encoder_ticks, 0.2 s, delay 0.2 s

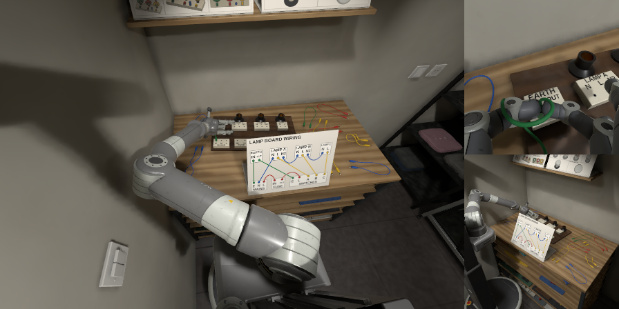R joints -60 84 -59 87 22 9 148, 809 106 74, 71 -42 -57, -51 -86 0, 0, tips 0 -14 158, 30 96 176, 0 10 160, -30 99 174. Torso joints 837. Base. Head -9 55. Camera 9 145 875, 57 -9 -82, -16 -99 0
1367,2999,1381,3035,2296,2153,3737,0,0,-14,158,30,96,176,0,10,160,-30,99,174,837,0,0,2048,1942,2675

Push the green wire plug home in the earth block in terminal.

1344,2983,1377,3064,2297,2156,3734,0,0,-18,158,30,109,169,0,10,158,-30,110,168,836,0,0,2048,1942,2675
